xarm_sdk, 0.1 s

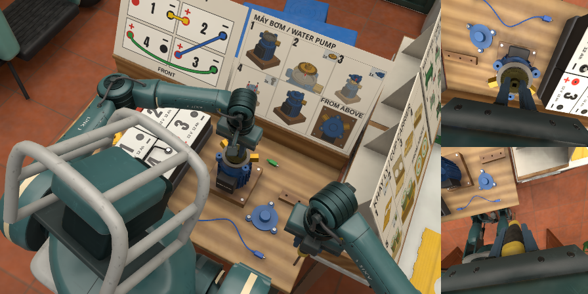R 244 -282 327, 0 0 -100, 0 -100 0, 29. L 462 -22 181, 0 0 -100, 0 100 0, 19. Base. Camera -98 -231 1163, 48 22 -85, 47 -88 3
right.set_servo_cartesian([244.2, -282.3, 326.7, -180.0, 0.0, 0.2])
right.set_gripper_position(223)
left.set_servo_cartesian([461.9, -21.6, 180.8, 179.9, 0.0, 179.8])
left.set_gripper_position(146)
base.move(0.0, 0.0, 0.0)

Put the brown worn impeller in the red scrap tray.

right.set_servo_cartesian([244.1, -282.3, 326.9, -180.0, -0.1, 0.2])
right.set_gripper_position(0)
left.set_servo_cartesian([461.9, -21.6, 185.8, 179.9, 0.0, 179.8])
left.set_gripper_position(3)
